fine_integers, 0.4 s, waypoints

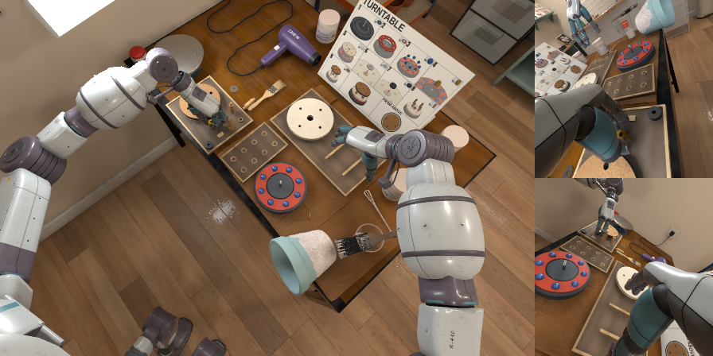R 900 -215 903, 1 0 -100, 38 92 0, 119, tips 21 -14 151, 30 130 153, 6 130 154. L 837 268 791, 0 0 -100, -19 98 0, 12, tips 22 -41 153, 34 -72 154, 9 -76 154. Base. Camera 481 -184 1695, 29 18 -94, 51 -86 -1
89954,-21477,90338,6074,30766,-17,11900,2107,-1396,15134,2990,12999,15335,607,13039,15412,83651,26814,79053,-3059,31262,42,1213,2158,-4139,15302,3351,-7204,15426,878,-7578,15423,0,0,0

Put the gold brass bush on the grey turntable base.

89944,-21478,90346,6074,30764,-15,11900,2186,-1400,15153,2990,13021,15383,605,13018,15414,83787,26887,80780,-3069,31259,38,0,2257,-5196,15000,3248,-6703,15327,855,-6975,15221,0,9,1
